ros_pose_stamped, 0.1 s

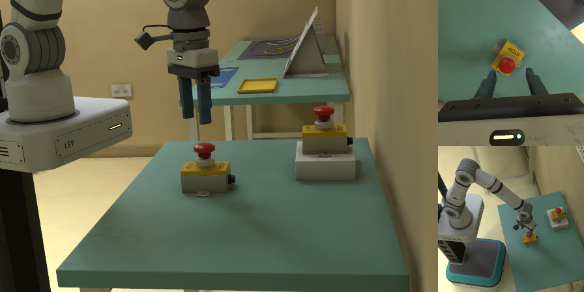R 512 -52 141, 0 0 -100, -87 49 0, 54. Camera 1097 -953 382, -50 82 -27, 86 50 -7
pose: {position: {x: 0.5117, y: -0.0524, z: 0.1409}, orientation: {x: -0.507, y: 0.862, z: 0.000, w: 0.001}}
gripper: {position: 0.0541}

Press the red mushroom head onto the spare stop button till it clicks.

pose: {position: {x: 0.4880, y: -0.0484, z: 0.1632}, orientation: {x: -0.507, y: 0.862, z: 0.001, w: -0.001}}
